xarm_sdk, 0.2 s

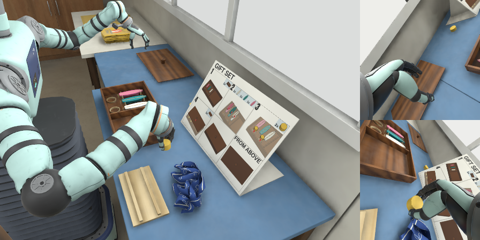R 477 -290 108, 0 -1 -100, 64 77 -1, 30, tips 13 16 104, 18 59 106, 4 58 106. L 526 369 182, -1 0 -100, -96 28 1, 56, tips 13 -5 105, 18 -74 105, 3 -74 105. Base. Camera 319 -869 677, 26 74 -62, 95 -32 2
right.set_servo_cartesian([476.8, -290.1, 107.6, -179.5, 0.6, 140.4])
right.set_gripper_position(316)
right.move_thumb(12.9, 16.2, 104.4)
right.move_index(18.1, 59.3, 105.6)
right.move_middle(3.7, 58.0, 105.5)
left.set_servo_cartesian([526.2, 369.2, 182.1, 179.7, -0.1, -106.1])
left.set_gripper_position(588)
left.move_thumb(12.9, -5.3, 104.6)
left.move_index(17.9, -73.8, 105.2)
left.move_middle(3.3, -73.6, 105.1)
base.move(0.0, 0.0, 0.0)

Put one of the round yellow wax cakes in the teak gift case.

right.set_servo_cartesian([460.7, -240.8, 108.1, -179.8, -0.1, 145.4])
right.set_gripper_position(160)
right.move_thumb(13.6, 26.4, 102.7)
right.move_index(17.6, 52.0, 104.2)
right.move_middle(4.0, 53.4, 104.2)
left.set_servo_cartesian([526.3, 369.5, 181.9, 179.7, -0.2, -106.1])
left.set_gripper_position(594)
left.move_thumb(13.0, -5.5, 104.3)
left.move_index(17.9, -74.0, 105.2)
left.move_middle(3.3, -73.3, 105.2)
base.move(0.1, 0.2, 0.0)
